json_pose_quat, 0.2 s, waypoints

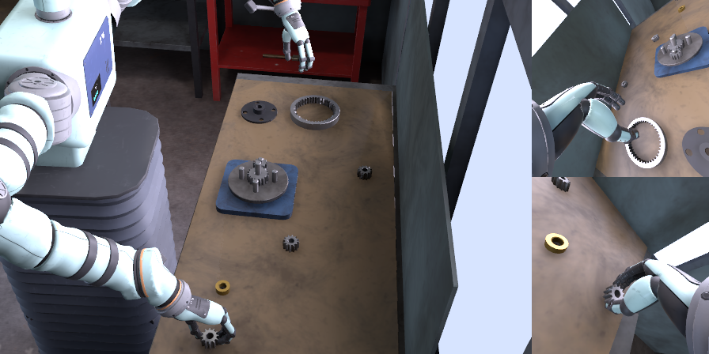R 356 -442 885, 0 0 -100, 100 -6 0, 26, tips 13 19 104, 20 57 105, 6 59 106. L 492 230 1040, 0 0 -100, -63 78 0, 47, tips 13 -9 105, 20 -69 105, 5 -69 105. Camera 484 -1050 1822, -4 74 -67, 100 5 0
{"right": {"position": [0.356, -0.442, 0.885], "rotation": [0.001, -0.727, -0.687, -0.001], "gripper": 0.026, "thumb": [0.013, 0.019, 0.104], "index": [0.020, 0.057, 0.105], "middle": [0.006, 0.059, 0.106]}, "left": {"position": [0.492, 0.230, 1.040], "rotation": [0.001, -0.334, 0.943, -0.002], "gripper": 0.047, "thumb": [0.013, -0.009, 0.105], "index": [0.020, -0.069, 0.105], "middle": [0.005, -0.069, 0.105]}}

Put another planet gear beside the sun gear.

{"right": {"position": [0.359, -0.425, 0.902], "gripper": 0.011, "thumb": [0.013, 0.027, 0.103], "index": [0.019, 0.053, 0.104], "middle": [0.005, 0.053, 0.104]}, "left": {"gripper": 0.048, "thumb": [0.012, -0.009, 0.105], "index": [0.020, -0.070, 0.105]}}
